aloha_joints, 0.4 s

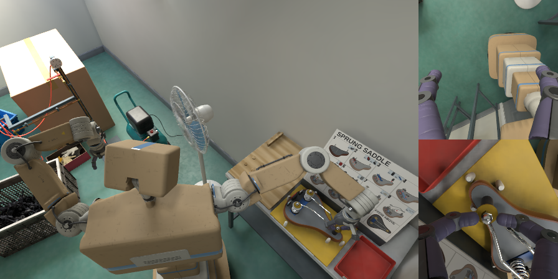R joints 149 65 65 81 64 25 31, -59 -709 108, 0 1 -100, 15 99 1, 21, tips 0 -20 130, 0 18 131. L joints 134 34 -105 116 -84 36 -100, 331 238 264, 0 0 -100, 0 -100 0, 126, tips 0 75 146, 0 -74 147. Torso joints 496. Base. Camera -374 -193 1203, 63 -3 -77, -13 -99 -7
[2.338, 0.592, -1.828, 2.031, -1.461, 0.623, -1.748, 1.00, 0.000, 0.075, 0.146, 0.000, -0.074, 0.147, 2.594, 1.142, 1.136, 1.416, 1.109, 0.434, 0.545, 0.17, 0.000, -0.020, 0.130, 0.000, 0.018, 0.131, 0.496, 0.000, 0.000, 0.000]

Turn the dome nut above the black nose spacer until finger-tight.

[2.337, 0.592, -1.828, 2.031, -1.461, 0.623, -1.749, 1.00, 0.000, 0.075, 0.146, 0.000, -0.074, 0.147, 2.626, 1.038, 0.995, 1.454, 1.236, 0.494, 0.502, 0.27, 0.000, -0.029, 0.131, 0.000, 0.029, 0.133, 0.496, 0.000, 0.000, 0.000]
